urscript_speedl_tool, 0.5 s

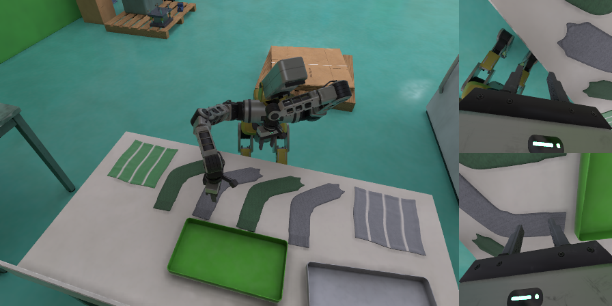R -60 926 616, 1 100 5, -21 6 -98, 50. L 177 925 895, -5 100 -2, -93 -5 -37, 50. Base. Camera 1822, 0 74 68, 100 0 0

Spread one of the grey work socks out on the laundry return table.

speedl(in_tool([0.002, 0.000, 0.001, 0.00, 0.00, 0.00]), a=5) # right
rq_move(138) # right
speedl(in_tool([0.001, 0.000, 0.000, 0.00, 0.00, 0.00]), a=5) # left
rq_move(139) # left
set_base([0.190, -0.018, -0.339])
